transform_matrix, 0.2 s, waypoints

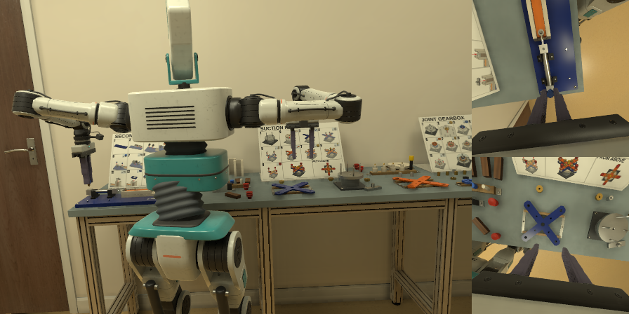R 369 -384 168, 0 0 -100, 23 -97 0, 60. L 203 545 95, 0 0 -100, -98 -22 0, 18. Base. Camera -1052 -458 434, 95 24 -18, 24 -97 -5
right matrix: 0.974 0.226 -0.001 0.369 0.226 -0.974 -0.001 -0.384 -0.001 0.001 -1.000 0.168; gripper: 0.060
left matrix: 0.219 -0.976 0.002 0.203 -0.976 -0.219 -0.001 0.545 0.001 -0.001 -1.000 0.095; gripper: 0.018
base: 0.000 0.000 0.000

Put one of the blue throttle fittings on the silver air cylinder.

left matrix: 0.219 -0.976 0.002 0.203 -0.976 -0.219 -0.001 0.546 0.002 -0.001 -1.000 0.093; gripper: 0.000
